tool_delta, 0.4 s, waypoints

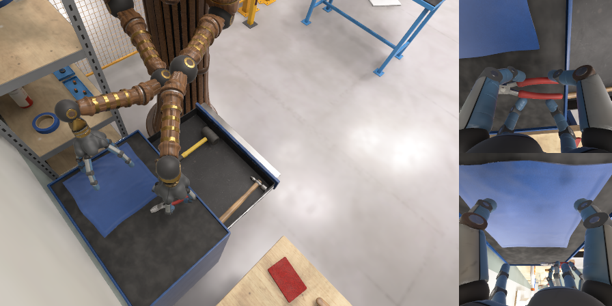R -410 1086 517, 29 90 -32, 95 -30 1, 195, tips 0 -110 179, 110 0 179, 0 109 179, -109 0 179. L -119 1112 400, 0 100 0, 17 0 98, 70, tips 0 48 178, 43 1 178, -1 -42 178, -48 -1 178. Camera 2147, 9 87 49, 100 -10 0

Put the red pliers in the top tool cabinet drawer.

R499500501500500500500i500500500m500500500r500500500 L499499492500500500485t500488496i484499494m501516494r516503495
